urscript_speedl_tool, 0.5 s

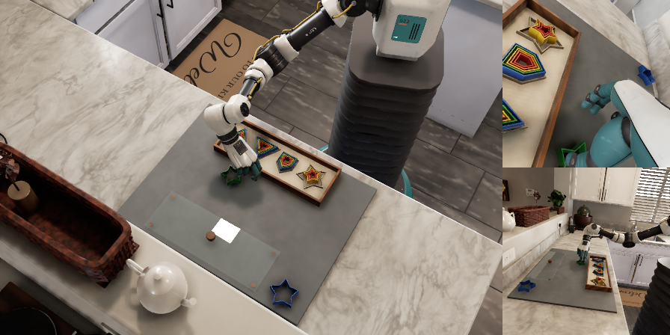R -6 1566 974, 0 100 0, 72 0 -69, 65, tips 15 7 124, 24 87 125, 6 87 125, -10 40 66, -21 39 60. Base. Camera 1642, 0 85 53, 100 -1 0

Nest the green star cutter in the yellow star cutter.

speedl(in_tool([-0.054, -0.056, 0.041, 0.00, 0.00, -0.04]), a=5)
rq_move(81)
set_thumb([0.000, 0.000, 0.000])
set_index([0.000, 0.000, 0.000])
set_middle([0.000, 0.000, 0.000])
set_ring([0.000, 0.000, 0.000])
set_little([0.000, 0.000, 0.000])
set_base([0.000, 0.000, 0.000])
